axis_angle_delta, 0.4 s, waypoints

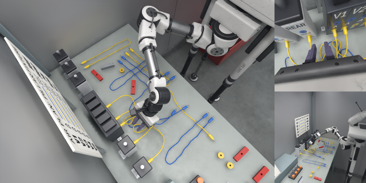R 791 34 1005, 54 -2 -84, -4 -100 0, 26. Base. Camera 885 192 1846, -23 -32 -92, -76 64 -3

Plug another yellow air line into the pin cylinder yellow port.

position: -1.7 -16.8 -0.6; rotation: 0.23 0.66 -0.72 1.5
base: 0.0 0.0 0.0
